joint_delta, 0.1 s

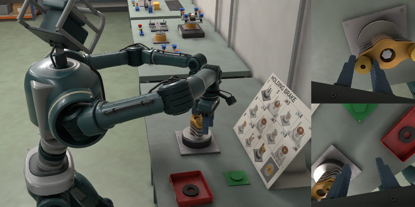R joints 117 33 -117 91 -68 79 93, 500 -166 182, 1 1 -100, -68 -74 -1, 47. L joints 89 13 -83 68 86 -95 -165, 546 49 138, 1 0 -100, -63 -77 0, 29. Torso joints 400. Base. Camera -27 -1226 883, 27 85 -46, 95 -31 -1

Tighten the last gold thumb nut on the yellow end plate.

L499500502500498498558471 B500500500
